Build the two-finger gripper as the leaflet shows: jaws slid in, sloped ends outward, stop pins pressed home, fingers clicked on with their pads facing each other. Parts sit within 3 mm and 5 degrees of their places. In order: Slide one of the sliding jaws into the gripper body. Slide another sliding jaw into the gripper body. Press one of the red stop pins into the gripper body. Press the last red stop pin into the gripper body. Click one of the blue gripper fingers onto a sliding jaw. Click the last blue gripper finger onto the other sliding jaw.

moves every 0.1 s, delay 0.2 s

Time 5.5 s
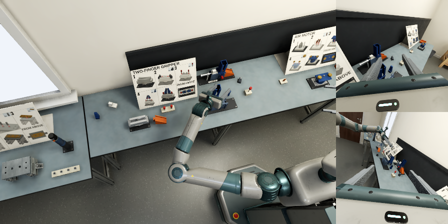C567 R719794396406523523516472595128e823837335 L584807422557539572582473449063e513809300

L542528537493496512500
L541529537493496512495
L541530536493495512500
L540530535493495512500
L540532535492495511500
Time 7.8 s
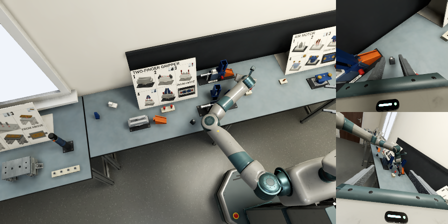C567 R719794396406523523516472595128e823837334 L629850465520577561595500469050e559813362

L499508502
L499518506
L500526510
L501527511
L502523509
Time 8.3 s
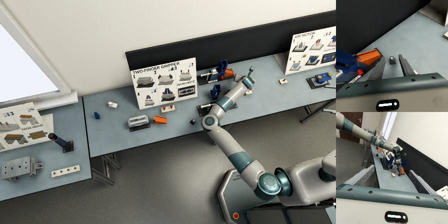C567 R719794396406523523516472595128e823837334 L629855467520577561595500469050e560815362

L502517507
L501509504
hold
hold
L499499499
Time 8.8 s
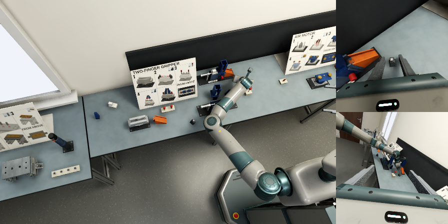C567 R719794397406523523516472595128e823837335 L629863471520577561595500469050e563819363

L499499499500500499460
L499499499500500499460
L499499499500500500465
hold
hold
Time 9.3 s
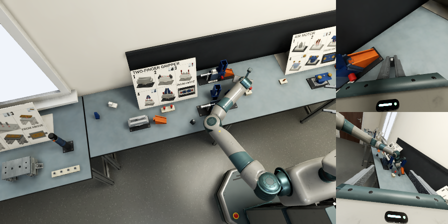C567 R719794396406523523516472595128e823837334 L629863471520577561595500469016e563819363

hold
L500487499
L499474499
L496456498501499500500
L489446496500497500500
L479441494500493499500
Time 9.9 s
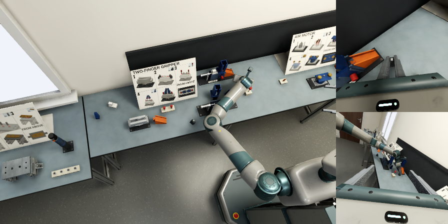C567 R719794397406523523516472595128e823837335 L629858471520577561595500469016e563816364

L469444492500490499500
L457452489500486500500
L449460487500483500500
L442468485500481500500
L438475484500479500500e476485484
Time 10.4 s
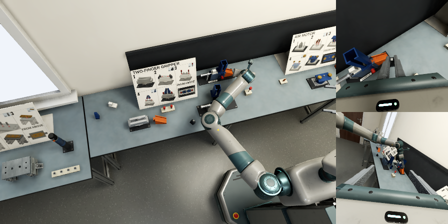C567 R719794396405523523516472595128e823837335 L617835468511577563598500483016e555804362

L435481484500479500500e476486483
L434486483500478500500
L434491482500478500500
L434493481500477500500
L435495480500477501500
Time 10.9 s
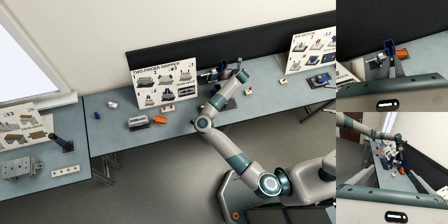C567 R719794396405523523516472595128e823837334 L589825461491577564599499515016e544798353

L436496479500478501500
L436497477499478500500
L436498475500478500500
L438499473500477500500
L439500471500477500500
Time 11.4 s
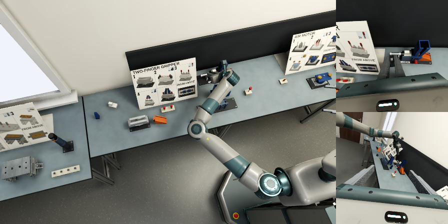C567 R719794397405523523516472595128e823837334 L560824452470577557588500548016e535797345

L440501470500477500500
L441502468500478500500
L442503466500478501500e487498483
L443503465499478500500e487496482
L444504464500478500500
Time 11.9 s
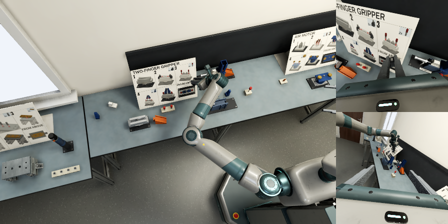C567 R719794396406523523516472595128e823837334 L533825440452577543566499575016e529797336

L444505462500478500500
L446507460500478501500
L447508458500477501500e489497482
L448509457500477500500e489492482
L449509457500478500500
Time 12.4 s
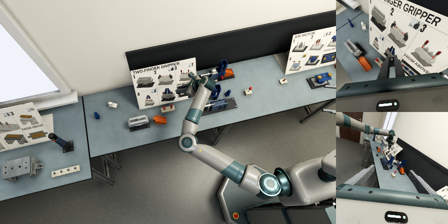C567 R719794396406523523516472595128e823837335 L507828423441577524537499593016e523797327

L449510457500479500500
L449512457500479500500
L450513457500478500500
L451514458500479500500
L453517461499481500500
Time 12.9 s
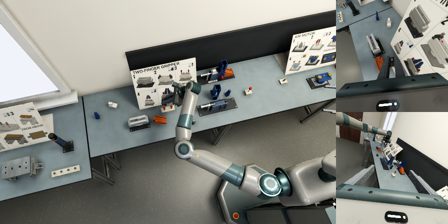C567 R719794396406523523516472595128e823837334 L484833404436577502503499600016e518797318

L457520465500483501500
L468521475500488501500
L479520484500493501500
L490513492
hold
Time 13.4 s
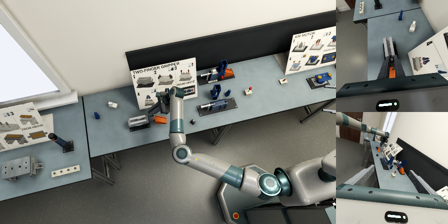C567 R719794396406523523516472595128e823837334 L465842389438577485477500597016e517800315

hold
hold
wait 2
L502498499
hold
hold
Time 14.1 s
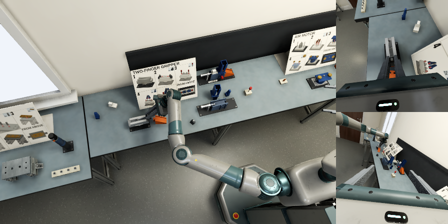C567 R719794396406523523516472595128e823837334 L463845388438577484476500597016e517800314

hold
L500503499
L500508498500499500500
L498508497
L494505497
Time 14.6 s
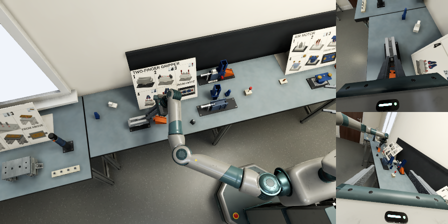C567 R719794396406523523516472595128e823837334 L464846388438577484475500597016e517801314

L489500496
L484499495
L480499493
L478499493
L479499493
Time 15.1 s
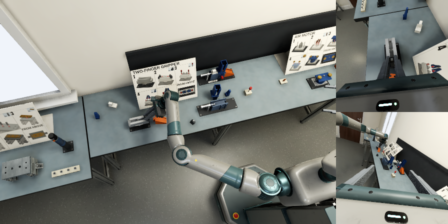C567 R719794396406523523516472595128e823837334 L458847386438577484475500597016e517801314

L482499494
L489499496
hold
hold
hold
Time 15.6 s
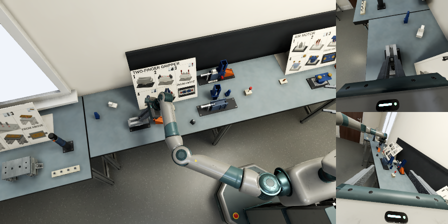C567 R719794396406523523516472595128e823837334 L451847385438577484475500597016e516801313

L501499499500500500519
hold
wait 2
L501497499
L505488501
L512477502500501500500
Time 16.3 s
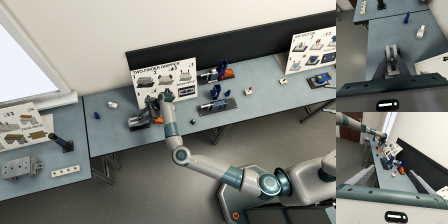C567 R719794396406523523516472595128e823837334 L451848384438577484475500597035e516801313

L525467502500504500500
L538463501500507500506
L551469499500512500500
L559479498500517500510
L564489496500520500500e491498471
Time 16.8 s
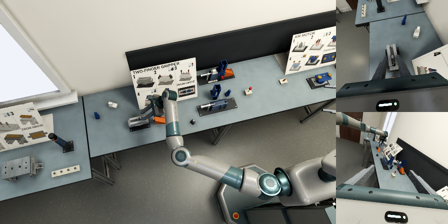C567 R719794396406523523516472595128e823837334 L461836386437577488481500598040e514797309

L565495495500521500503e493498475
L566500494499522500500e494499477
L567503495499522500500e496501483
L567506495499522499500e497502487
L567507496500522499503e499502492
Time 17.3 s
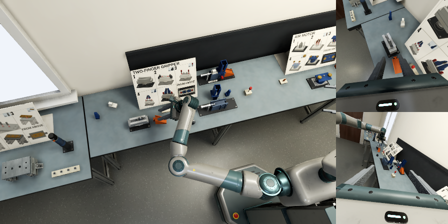C567 R719794396406523523516472595128e823837334 L490832384435576509513500599048e511796297

L567509495500522499500e499504493
L567511495500522499500e500505497
L567514495500522499500e501507501
L566516496500522500500e503507507
L563522497500521500500e503510509
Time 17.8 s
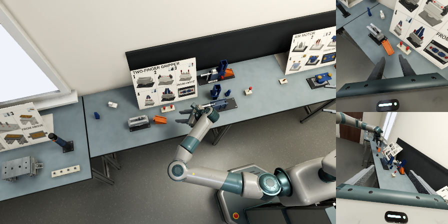C567 R719794396406523523516472595128e823837334 L519836383441575530545500589051e511798294

L556527499500519500500e504512511
L538529501499514499500
L520527503499509499500
L506517502
L502508500
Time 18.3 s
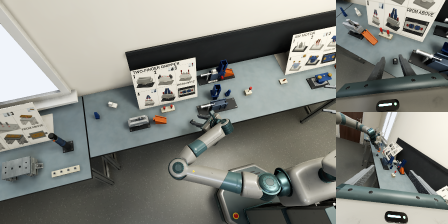C567 R719794396406523523516472595128e823837335 L543846383451575545568500573051e512803297

hold
hold
hold
L496509503
L492518506
L490526508
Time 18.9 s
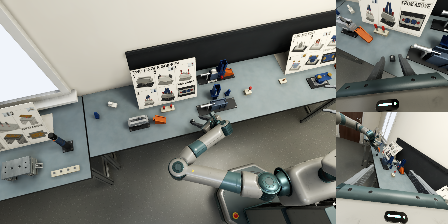C567 R719794396406523523516472595128e823837335 L544850383453575546570500571051e512804297

L490526509
L492523507
L493517506501501500500
L496510503
hold
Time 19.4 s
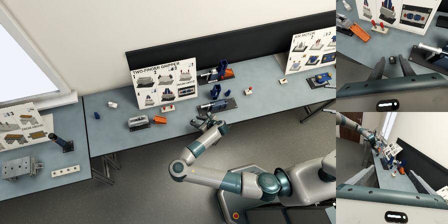C567 R719794396406523523516472595128e823837335 L540861387453575546570500572051e512808296

hold
L500499499
L500499499500500500460
L500499499500500500460
L500499499500500500460
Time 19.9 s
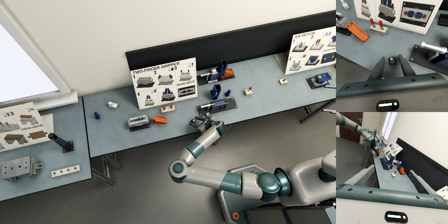C567 R719794396406523523516472595128e823837335 L539863388453575546570500571049e512809295

L500499499500500500483
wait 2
L500487499
L497473499500499500500
L485459499500496500500
L470454497500492500500e495476493
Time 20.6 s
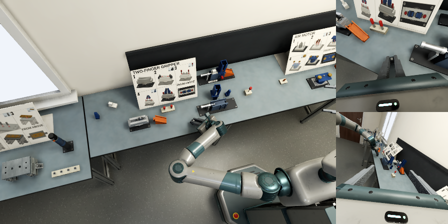C567 R719794396406523523516472595128e823837335 L539861388453575546570500571016e512807295

L455456496501488500500
L444461494501485500500
L439468494500484500500
L436472494500484501500
L436476494500483501500
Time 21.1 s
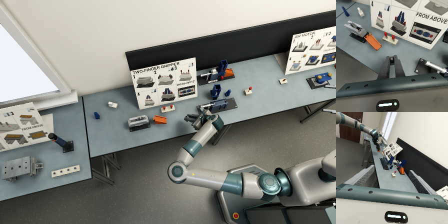C567 R719794396406523523516472595128e823837335 L522842386447576539558499581016e510798290

L436477494501483501500
L439481494501484501500
L445484494501485501500
L460489495500489501500
L475492497500493501500
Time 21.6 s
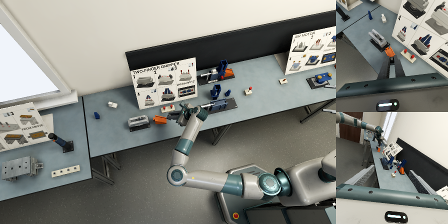C567 R719794396406523523516472595128e823837335 L494833384439576524536500593016e509796288

L489496498
hold
L500498499
hold
hold
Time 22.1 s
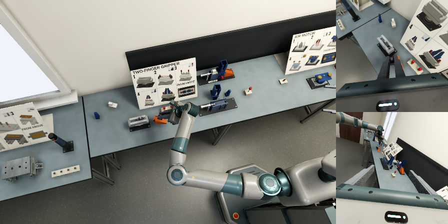C567 R719794396406523523516472595128e823837335 L485831383437575519528500596016e510796289

L489497498500497500500e500496502
L477495497500494500500
L469494496500491500500
L466493496500491501500
L455493496500488501500
L444493495501485501500
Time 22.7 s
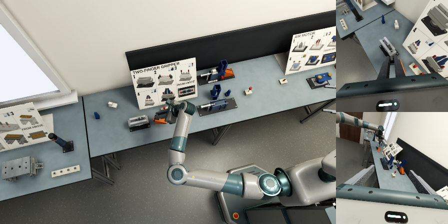C567 R719794396406523523516472595128e823837335 L476830383436576513521500598016e510794291

L436495494501483501500
L434498493501482501500
L435503494500482501500
L438509494500483501500
L447520495500485502500
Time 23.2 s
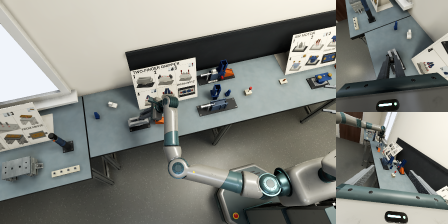C567 R719794396406523523516472595128e823837335 L450828381435576498496500600016e512794302

L456531496500487502500
L474535497500491502500
L489532499
L499519500
L501508499
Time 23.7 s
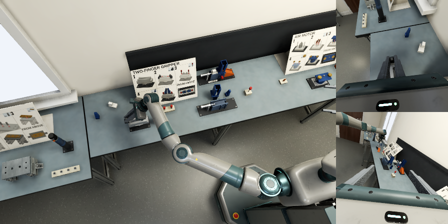C567 R719794397406523523516472595128e823837335 L430840379437576484476500597016e518797318

hold
hold
hold
L502503500
L503507500
L506507500
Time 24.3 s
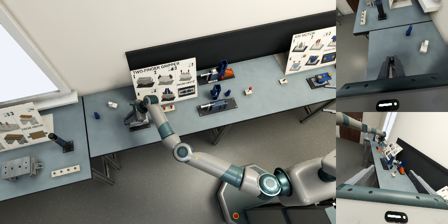C567 R719794396406523523516472595128e823837335 L430844379436575484476500597016e518798318

L508504501
L513501502
L518499503
L522498504
L523498505
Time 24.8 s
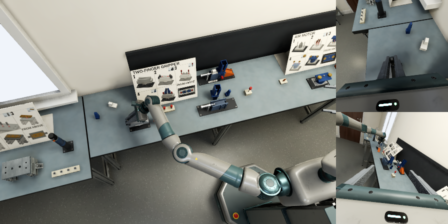C567 R719794396406523523516472595128e823837335 L433847380436575484476500597016e517800316

L521499504
L518499503
L512499501
hold
hold
